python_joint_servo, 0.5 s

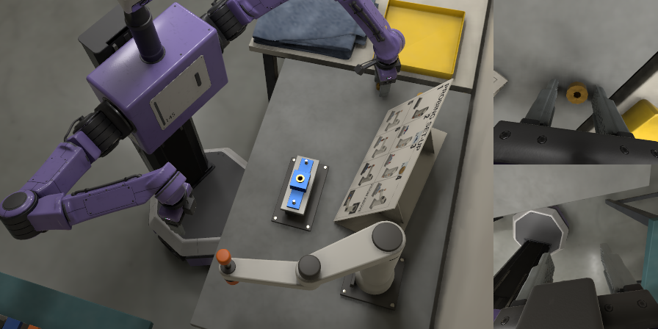R joints 140 68 59 130 -31 -111 69, 369 -240 1050, 0 0 -100, 42 -91 0, 68. L joints 139 39 -19 92 -12 -43 40, 437 534 837, 0 0 -100, -78 63 0, 49. Torso joints 735. Base. Camera 950 -423 2361, -38 27 -89, 73 68 -10
right.servo_j([2.439, 1.195, 1.022, 2.277, -0.542, -1.941, 1.200])
right.gripper.move(0.068)
left.servo_j([2.425, 0.688, -0.333, 1.607, -0.213, -0.750, 0.700])
left.gripper.move(0.049)
torso.move(0.735)
base.move(0.000, 0.000, 0.000)

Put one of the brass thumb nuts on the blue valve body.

right.servo_j([2.439, 1.193, 1.022, 2.276, -0.542, -1.940, 1.199])
left.servo_j([2.435, 0.683, -0.338, 1.613, -0.209, -0.754, 0.705])
left.gripper.move(0.000)
